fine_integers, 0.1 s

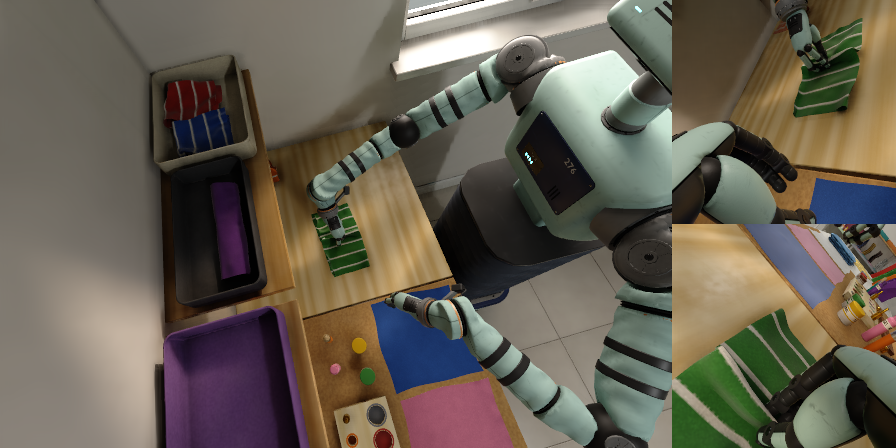R 539 -101 15, 0 0 -100, -8 100 0, 4, tips 12 27 105, 18 44 106, 3 43 105. L 427 171 121, 0 0 -100, -80 61 0, 26, tips 13 -20 104, 18 -59 105, 3 -59 105. Base. Camera 573 258 955, -3 -40 -92, -97 23 -7
53899,-10127,1481,1332,-31381,17,359,1187,2715,10549,1849,4409,10611,300,4259,10538,42739,17121,12125,-13926,28135,-11,2615,1257,-1987,10446,1755,-5861,10541,304,-5863,10539,0,0,0

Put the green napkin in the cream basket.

53984,-10137,2445,1312,-31376,-41,0,1408,4224,10122,1715,3499,10296,400,3858,10338,42780,17090,12135,-13920,28127,-8,2676,1300,-2002,10464,1758,-5863,10539,317,-5785,10566,2,9,-4
